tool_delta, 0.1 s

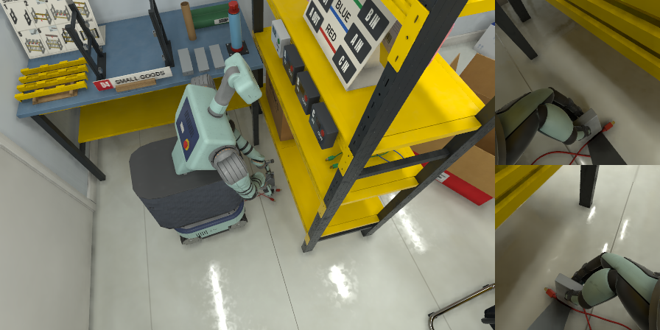R 84 1660 790, 35 73 59, 19 56 -81, 10, tips 12 28 104, 17 49 105, 5 52 105. L 74 1660 896, 41 77 -49, 5 -56 -83, 10, tips 13 -27 104, 18 -49 105, 3 -50 105. Base. Camera 1829, -4 86 50, 100 5 0

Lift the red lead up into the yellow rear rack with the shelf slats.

R503496496501500500490t504520492i499488495m500492497 L502503496500500499490t502480492i499511496m500508497 B500500500
